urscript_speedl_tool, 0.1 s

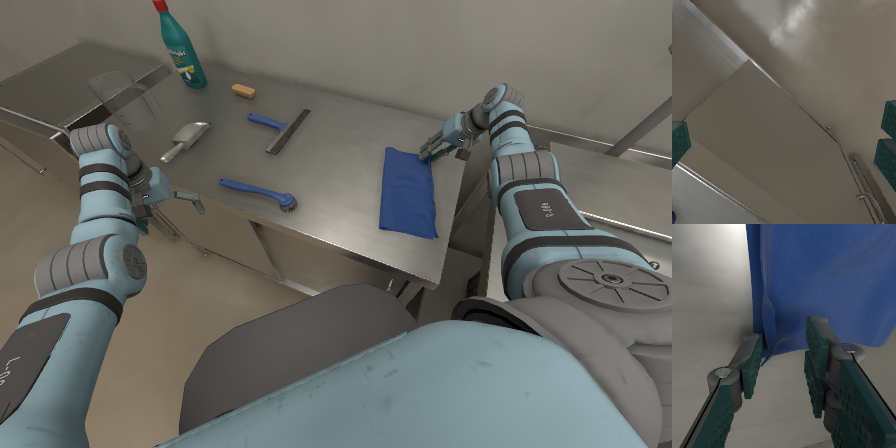R 281 530 582, -33 89 31, -93 -37 7, 30. L -396 525 344, 0 100 0, -93 0 -37, 120. Camera 564, 0 85 53, 100 0 0

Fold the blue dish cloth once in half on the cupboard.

speedl(in_tool([0.000, 0.003, -0.099, 0.09, 0.07, 0.01]), a=5) # right
rq_move(191) # right
speedl(in_tool([0.000, 0.000, 0.000, 0.00, 0.00, 0.00]), a=5) # left
rq_move(0) # left
